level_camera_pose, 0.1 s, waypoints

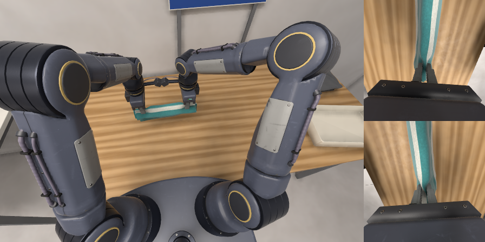R 22 570 440, 0 100 0, -14 0 99, 12. L -169 570 413, 0 100 0, 14 0 -99, 10. Base. Head -8 58. Camera 778, 0 85 53, 100 0 0
R506642360500600500486500599012 L458642353500600500514500401010 B500500500 E500500

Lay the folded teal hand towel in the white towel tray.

R506642360500600500486500599009 L457642353500600500514500401006 B500474498 E500496
